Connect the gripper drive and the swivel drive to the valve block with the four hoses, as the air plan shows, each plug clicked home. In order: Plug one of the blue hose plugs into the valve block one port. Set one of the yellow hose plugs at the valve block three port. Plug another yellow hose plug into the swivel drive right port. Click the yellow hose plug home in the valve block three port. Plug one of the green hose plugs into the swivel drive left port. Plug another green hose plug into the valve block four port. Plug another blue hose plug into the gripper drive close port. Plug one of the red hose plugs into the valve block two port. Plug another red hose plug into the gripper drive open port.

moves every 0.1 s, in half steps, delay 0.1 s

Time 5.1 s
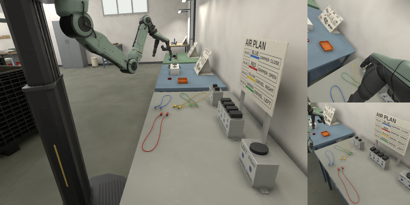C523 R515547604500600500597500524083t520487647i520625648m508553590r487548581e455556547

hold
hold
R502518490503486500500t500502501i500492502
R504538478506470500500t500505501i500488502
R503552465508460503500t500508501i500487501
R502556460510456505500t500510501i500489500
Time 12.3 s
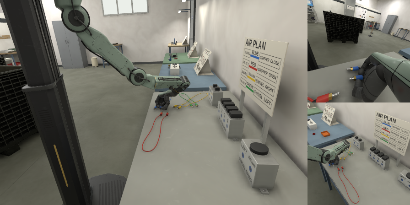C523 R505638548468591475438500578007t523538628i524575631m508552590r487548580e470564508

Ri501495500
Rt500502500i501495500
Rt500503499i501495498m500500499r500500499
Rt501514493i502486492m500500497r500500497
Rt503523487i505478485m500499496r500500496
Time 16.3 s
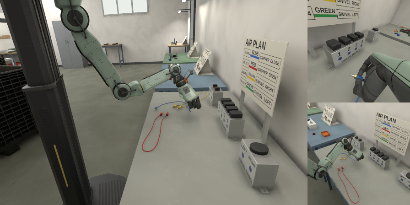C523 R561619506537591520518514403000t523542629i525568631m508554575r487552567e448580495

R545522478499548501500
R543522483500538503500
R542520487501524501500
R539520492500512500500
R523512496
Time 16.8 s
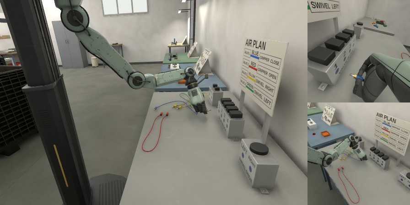C523 R574625500541591506481514403000t523542629i525568631m508554575r487552567e469567501

R507502499
Rt504524486i505477484
Rt503520489i504480487m500500499r500500499
Rt503516492i503484490m500501498r499501498
R500498500t502512494i502487492
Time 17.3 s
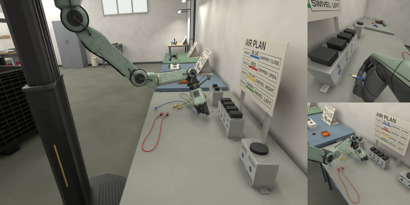C523 R576626500541591505481514403000t523542629i525568631m508554575r486552567e473564502

Rm501500500e500510500
R500498500i503488493m500499501r500499501e500520500
Re499528499
Re500530500
Re500534500
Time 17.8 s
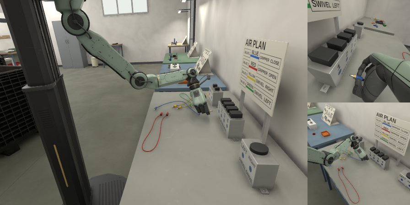C523 R576626500541591505481514403000t523541629i528568631m508554574r486552567e473567502

Re500536500
Re503538500
Re503538500
Re504536502
Re504532502
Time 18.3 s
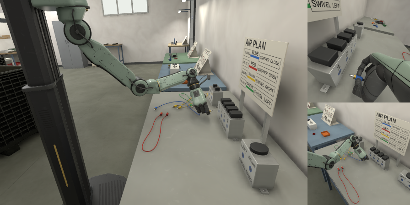C523 R576626500541591505481514403000t523541629i528568631m508554574r486552567e473578502

Re504530502
R500502500e504526502
Re503518500
Re503512500
hold
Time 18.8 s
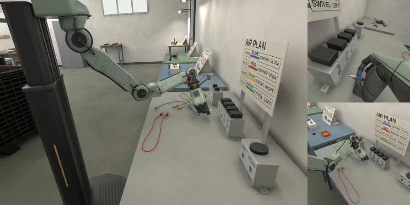C523 R576626500541591505481514403000t523541629i528568631m508554574r486552567e474585502

Rt503513494i499487492m500500501
hold
hold
Ri502488493
hold
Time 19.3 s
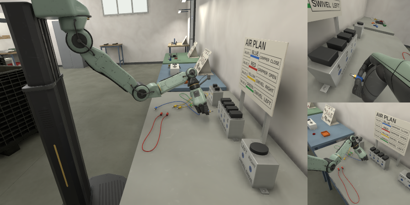C523 R576626500541591505481514403000t524541629i524567631m508554575r486552567e474586502

hold
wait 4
R510498499501494504500
R521496497502490509500
R526494496502488511500
R523494496501488510500t502514493i503487492
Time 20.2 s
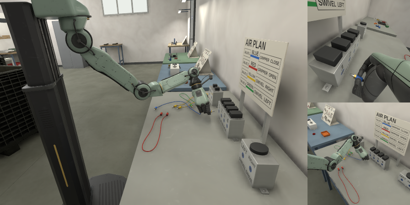C523 R579626500536593508485514402000t524541629i524568631m508554575r486552567e476584502

R520496498500492506500t502513494i503488493
R514498498500498503500
R513498499i501487492
R513500499
R513500499
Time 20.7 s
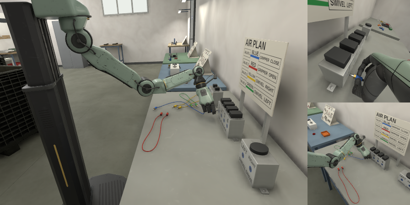C523 R583625499532594509489514402001t524541629i527568631m508554575r486552567e482579502

R511500498
R511498498t502514493i500486491
R516498499t503517492i501484490
R518498500t505519490i500481487
R516498499t507522487i499479485
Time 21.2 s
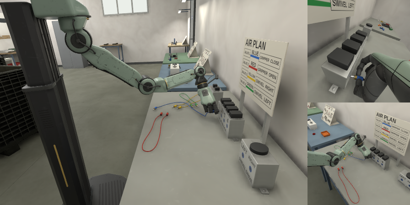C523 R585625499532594510488514402000t520542629i528567631m508554575r486552567e484576502

R511498498t510524486i504477484
Rt510526484i505476482
hold
Ri506476482
hold
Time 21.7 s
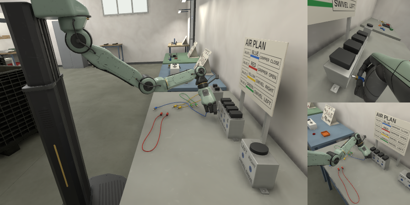C523 R586625499532594509489514402000t518542628i525568631m508554575r486552567e485575502

hold
hold
R502498496
R493498498t511526485
R486500499
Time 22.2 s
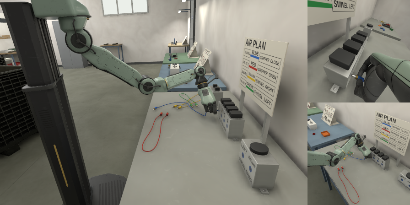C523 R585625499532594509489514402000t520542628i524568631m508554575r486552567e484576502

R480500502
R474500504t506522488i505479485
R474498504t505518491i504482488m500501498r500501498
R476500503t505514494i503486491
R476502503t504512495i502488493m500500499r500501499
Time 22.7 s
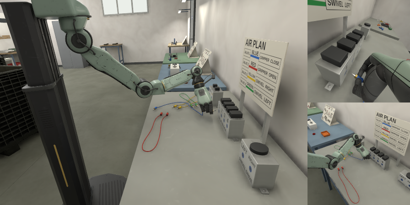C523 R580625500532594509489514402000t524542629i525567631m508555574r486552566e480581501

R479502503m500500501r500500501
R480500502
hold
R496500498
hold
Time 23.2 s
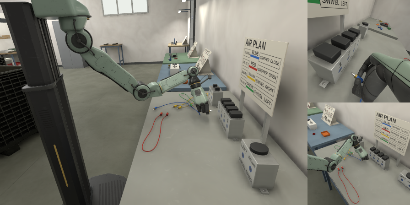C523 R575625500532594509489514402001t525541629i524567631m508555575r486552566e475585501

R500500500
hold
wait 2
R514500498501492507500
R526498496502482514500
R530498495502480517500t502514494i503487492m500499501r500499501
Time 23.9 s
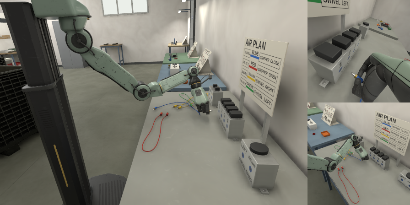C523 R577625500528595511492514401001t525541629i524567631m508555575r486552567e479582501

R527498494502482517500t502517492i503484490
R521498497501488510500t503519490i504482487
R517498498t503521489i503479485
R514500498
R514498498t503517492i503483489m500501499r500501499
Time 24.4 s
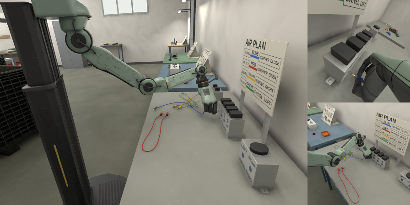C523 R582625499517598515502514401000t524541629i525567631m508554575r486552567e485576500

R511500498t503513495i503487492
R510500499t502512495
R511498501m500499500
R515496502t503515493i500484489m500499501
R518496502t504517491i500482487r500499501
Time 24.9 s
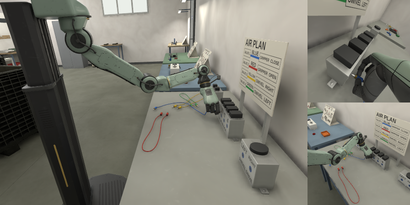C523 R585625498517598514502514401000t523542629i528568631m508555575r486552567e487573500

R518498505t506520489i502479485
Rt506522488i503477483
Rt506525486i505476482
R504500502t505526485i506475481
hold
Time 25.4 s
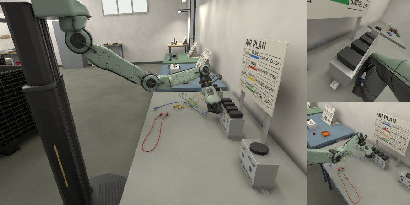C523 R587625499517597515502514401000t523542629i524568631m508554575r486552567e489571500

hold
R507498502499502501500
R510498502499506501500
R511500501500508500500
R514500501500508500500
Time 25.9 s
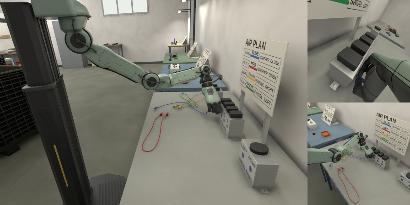C523 R587625498517598514499514401000t523542629i524568631m508554575r486552567e490569501

R514498501501506501500
R517498501501506501500
R517500501500506500500
R517500501500504500500t504526484i506475482
R517500501
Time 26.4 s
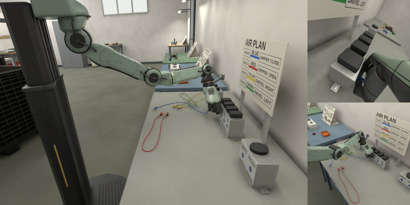C523 R588625499517598513493514401000t522542628i524568631m508554575r486552567e494564502

R516500499
hold
R516498499
hold
R518498500
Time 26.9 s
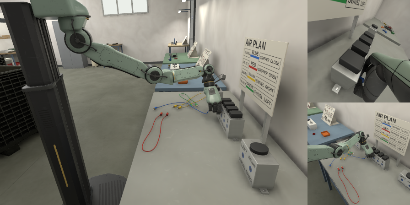C523 R589625498517598513491514401000t521543628i524568631m508554575r486552567e495561502

hold
hold
R511500501
R506500500
R500500500500492500500
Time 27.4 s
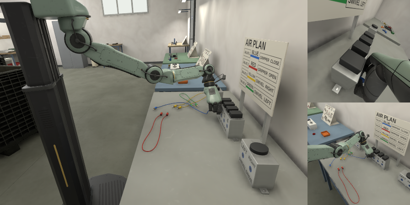C523 R589625498517598513491514401000t520543628i524568631m508554575r486552567e495561502

R494500500499486499500
hold
hold
hold
R497500503501498501500
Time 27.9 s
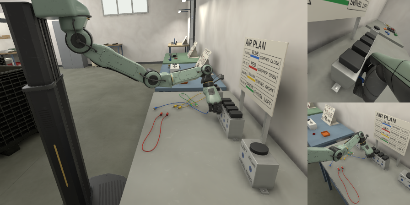C523 R589625498518598513497514401000t522542629i524568631m508554575r486552567e492567501

hold
hold
R500500503t503520488i505480487
R501500501t501507497i502493497
Rt500499500i500499500
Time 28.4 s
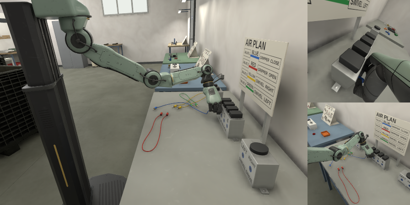C523 R589625498517598514498514401000t522542629i524568631m508554575r486552567e492566501

Ri500501500
R503502500t500499500
Ri500501500
Rt500497500i499502500
Rt501493501i499508499m500499504r500499503
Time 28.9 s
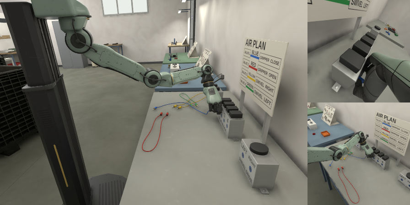C523 R589625498517598514498514401003t521540629i524570632m508554575r486552567e492566501

Rt501491501i499509498m500499507r500499506
Rt501496500i500505499m500500507r500499506
R500498500t500501499m500500507r501499507
Rt500503499i500499500m500500506r501499506
R500496500t500500499i500501500m500499505r500499505
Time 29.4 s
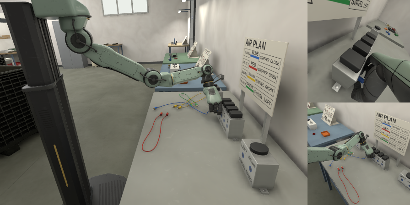C523 R589625498517598514498514401013t522533629i524578630m508553584r486550575e492566501

R497484500t500499500
R493472501500496500500m500500502r500499501
R483470502499484499500
R477476502499472499500
R473480503499466499500
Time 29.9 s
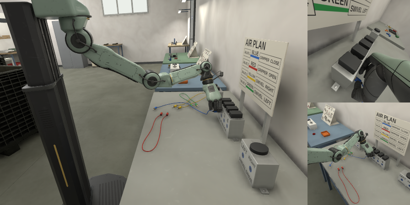C523 R588620499517597514503514401013t522534629i524579630m508552589r487548580e489570500

R470484503499458499500
R467488505499450499500
R466490507499444499500
R465492518497434497500
R464494529499422496500
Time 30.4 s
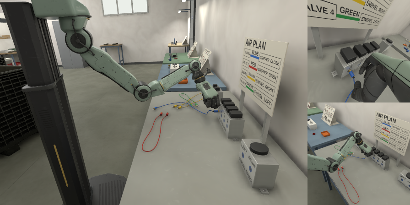C523 R579615500511597519545512411013t522533629i524579630m508553590r487548580e476586496

R468498539500416494500
R471500545502416496500
R473504551502416496500
R474506555504414496500
R473506557506414497500
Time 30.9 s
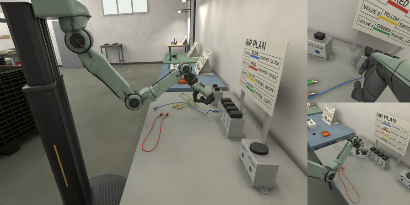C523 R570615512499598522595508469013t522533629i524579630m508553590r487548580e464595491

R474504555506414497500
R474506555506414497500
R474508555506414497500
R476512554506416500500
R476516554507416502500
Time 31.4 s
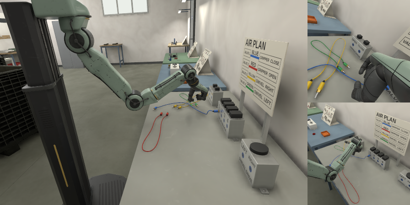C523 R562616527485597517587505550013t522533629i524579630m508553590r487548580e468593488

R476518551507418502500
R478520547507422502500
R481520541505430503500
R484520536503440503500
R484520533503446503500
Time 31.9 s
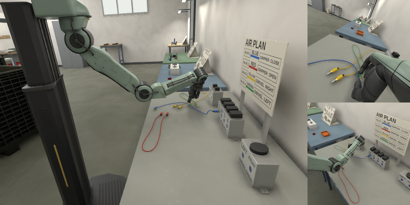C523 R555622540475597506529502596013t522533629i524579630m508553590r487548580e481581492

R484518530503450503500
R487514525501456501500
R492510518503468500500
R495504510503484500500
R500500503500496500500
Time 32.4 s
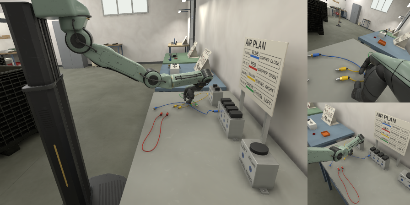C523 R551626547473596496485500599013t522533629i524579630m508553590r487548580e493565500

hold
hold
hold
R487508498
R473516494500502500500
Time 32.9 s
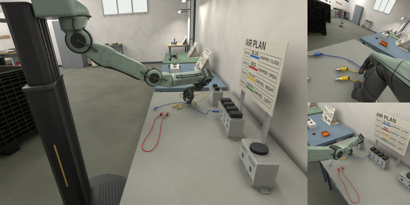C523 R551627547473596496483500599013t522533629i524579630m508553590r487548580e494564501

R461524492500504500500
R458526492500504500500
R465532494
R478534496499502501500
R489530497
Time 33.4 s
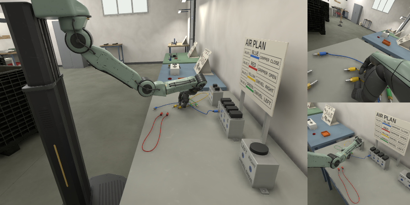C523 R542634545473596496486500599013t522533629i524579630m508553590r487548580e483578498

R496522498
R499512499
R500504500
hold
hold
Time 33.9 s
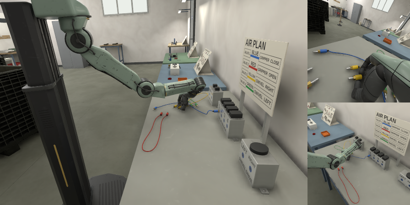C523 R541638545473596496486500599013t522534628i524579630m508553590r487548580e482580498

hold
Ri499500500
R497502500t500503500i500497500
R494502500t500505500i500495500
R494502500
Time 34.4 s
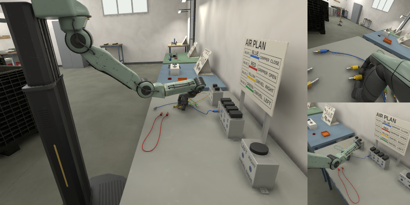C523 R540638545473596496486500599010t522536628i523577630m508553590r487548580e481580498

Ri501495500
Ri501495500
Rt500501500i501495500
Rt500502499i500495498m500500499
Rt501514494i502486493m500500497r500501497
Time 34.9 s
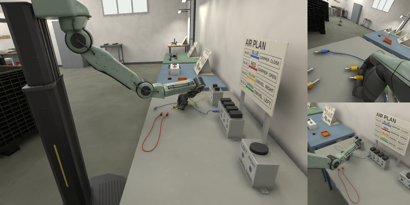C523 R540638545473596496486500599005t522538628i524572631m508553590r487548580e481580498

Rt503523488i505478486m500500496r500500496
R500500500t503525486i505477485m500500496
Ri505478486m500500496r500500497
Rt503524486m500500496r500500497
Rt502521489i504480489m500500496r500500497
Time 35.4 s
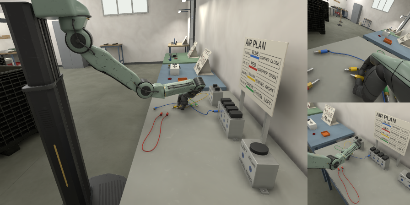C523 R540638545473596496486500599000t523542628i525569629m508553583r487549575e481580498

Rt502517491i504483491m500500496r500501497
Rt501514493i502486493m500500496r500501497
Rt501512495i502488495m500500497r500501497
R500494500m500500497r500501497
R500482500t502513493i503486493m500501498r500501497
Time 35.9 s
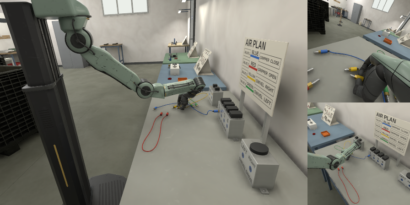C523 R540637545473596496486500599000t522542628i524569630m508553578r487550570e481580498

R502470493500512500500t502513494i503487494r500501498
R505462479500532500500m500501499r500502499
R508460466500548500500t502514493i501486493
R509464459500558500500t502517491i501484491
R510466457500566500500t502520489i501482489
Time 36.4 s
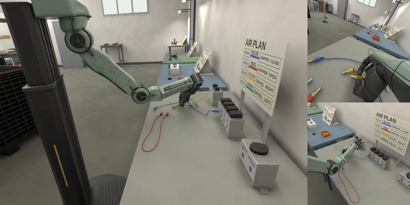C523 R541628540473596503513500599001t522541629i526568631m508554575r487552567e475587493

R511466455500572500500t503522487i504480487
R510464451500574500500t504526484i506476484
R511466447500578500500t504527483i505475483
R513472445499580501500
R513478443499580501500
